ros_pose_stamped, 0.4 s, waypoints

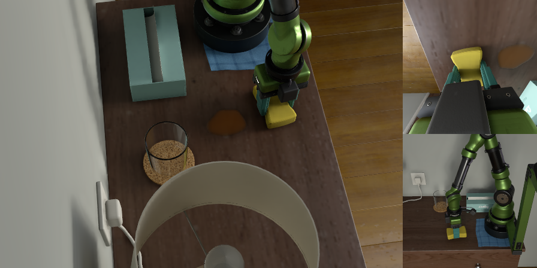R 234 51 21, 0 0 -100, 17 -99 0, 47. Camera 845 -190 1060, -47 7 -88, 14 99 1
pose: {position: {x: 0.2336, y: 0.0511, z: 0.0210}, orientation: {x: -0.996, y: -0.084, z: 0.000, w: 0.001}}
gripper: {position: 0.0471}

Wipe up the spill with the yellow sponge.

pose: {position: {x: 0.2407, y: 0.0298, z: 0.0160}, orientation: {x: -1.000, y: -0.023, z: 0.000, w: 0.001}}
gripper: {position: 0.0460}
